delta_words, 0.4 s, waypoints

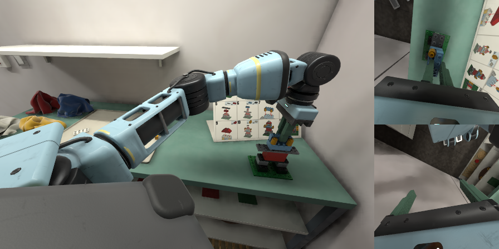R 271 101 -292, 0 100 0, -49 0 87, 110. L 307 283 367, -1 100 0, 13 0 99, 15. Base. Head 60 33. Camera 427, 0 55 84, 100 0 0

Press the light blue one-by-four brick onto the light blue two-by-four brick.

R right 0 L down 9 tipaway 0 close 15 B500500500
